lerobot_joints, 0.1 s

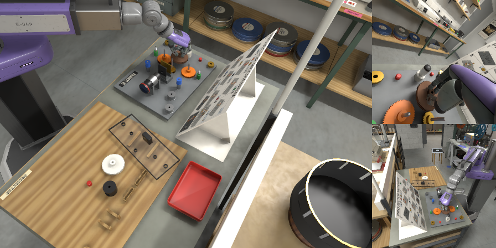R joints -64 88 117 0 -51 -1, 349 643 74, 0 0 -100, 44 90 0, 9, tips 16 35 121, 24 59 122, 6 59 122, -8 28 67, -17 31 58. Torso joints 662. Base. Camera 1033 111 842, -42 37 -83, 59 80 6
{"j1.pos": -63.7, "j2.pos": 87.6, "j3.pos": 116.6, "j4.pos": 0.3, "j5.pos": -50.6, "j6.pos": -0.6, "grip.pos": 10, "thumb_x.pos": 16.0, "thumb_y.pos": 35.3, "thumb_z.pos": 121.2, "index_x.pos": 24.1, "index_y.pos": 59.3, "index_z.pos": 122.1, "middle_x.pos": 5.9, "middle_y.pos": 59.0, "middle_z.pos": 122.4, "ring_x.pos": -7.9, "ring_y.pos": 28.0, "ring_z.pos": 66.8, "little_x.pos": -16.6, "little_y.pos": 30.6, "little_z.pos": 58.0, "t1.pos": 661.6, "forward.pos": 0.0, "left.pos": 0.0, "turn_left.pos": 0.0}

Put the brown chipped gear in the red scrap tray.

{"j1.pos": -63.6, "j2.pos": 89.2, "j3.pos": 116.3, "j4.pos": 0.5, "j5.pos": -52.2, "j6.pos": -0.8, "grip.pos": 0, "thumb_x.pos": 16.0, "thumb_y.pos": 48.7, "thumb_z.pos": 116.3, "index_x.pos": 22.9, "index_y.pos": 53.3, "index_z.pos": 120.4, "middle_x.pos": 5.8, "middle_y.pos": 51.4, "middle_z.pos": 119.4, "ring_x.pos": -8.0, "ring_y.pos": 28.5, "ring_z.pos": 64.3, "little_x.pos": -16.3, "little_y.pos": 31.2, "little_z.pos": 57.1, "t1.pos": 661.7, "forward.pos": 0.0, "left.pos": 0.1, "turn_left.pos": 0.0}
